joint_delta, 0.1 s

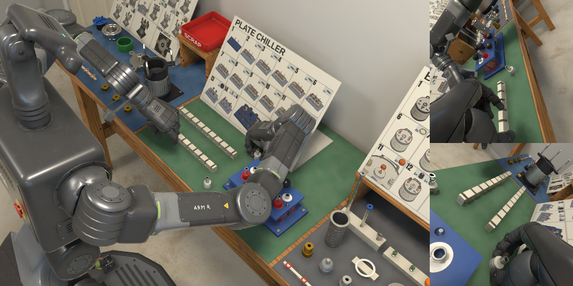R joints 67 18 -53 53 88 -86 -78, 563 -93 17, 0 0 -100, -23 97 0, 14, tips 15 30 124, 24 60 126, 6 59 125, -10 40 65, -21 39 59. L joints 80 50 -89 137 52 -59 23, 351 70 89, 18 7 -98, -39 92 -1, 23, tips 15 -20 125, 15 -74 126, 6 -43 74, -10 -40 66, -21 -39 60. Torso joints 250. Base. Camera -105 -747 1103, 41 53 -75, 79 -61 0

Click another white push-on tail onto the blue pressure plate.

R500500500500500500500486t501509498i499495498m500497499r500500497l501500497 L500500500500500500500501t500500500i500500500m500500500r500500500l500500500
